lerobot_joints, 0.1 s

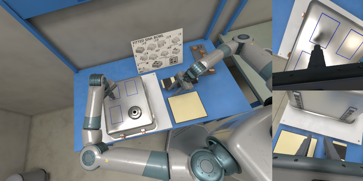R joints 70 28 -85 126 64 -68 18, 463 51 126, 9 48 -87, 98 -18 0, 44. L joints 80 60 -72 95 85 -98 51, 615 435 222, 3 -1 -100, 30 -95 2, 0. Torso joints 815. Base. Camera 221 351 1018, 40 -9 -91, -49 -86 -13
{"right_j1.pos": 69.8, "right_j2.pos": 28.0, "right_j3.pos": -85.4, "right_j4.pos": 125.9, "right_j5.pos": 63.6, "right_j6.pos": -68.2, "right_j7.pos": 17.6, "right_grip.pos": 35, "left_j1.pos": 79.9, "left_j2.pos": 60.2, "left_j3.pos": -71.7, "left_j4.pos": 95.4, "left_j5.pos": 85.3, "left_j6.pos": -97.9, "left_j7.pos": 51.4, "left_grip.pos": 0, "t1.pos": 815.0, "forward.pos": 0.0, "left.pos": 0.0, "turn_left.pos": 0.0}

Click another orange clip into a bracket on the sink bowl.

{"right_j1.pos": 74.4, "right_j2.pos": 34.6, "right_j3.pos": -90.4, "right_j4.pos": 126.4, "right_j5.pos": 64.9, "right_j6.pos": -68.8, "right_j7.pos": -0.8, "right_grip.pos": 35, "left_j1.pos": 80.2, "left_j2.pos": 59.7, "left_j3.pos": -72.9, "left_j4.pos": 102.8, "left_j5.pos": 86.9, "left_j6.pos": -99.2, "left_j7.pos": 58.4, "left_grip.pos": 0, "t1.pos": 815.7, "forward.pos": 0.0, "left.pos": 0.0, "turn_left.pos": 0.0}
